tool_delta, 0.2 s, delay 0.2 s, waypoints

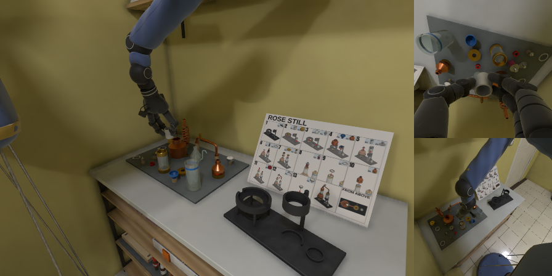R -184 316 860, 19 94 29, -83 0 56, 24, tips 0 -25 176, 15 19 177, -15 25 178. Base. Camera 535, -2 38 92, 100 5 0

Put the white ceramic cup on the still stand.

R527416489502500503486t500510497i500495498m500490497 B501499500
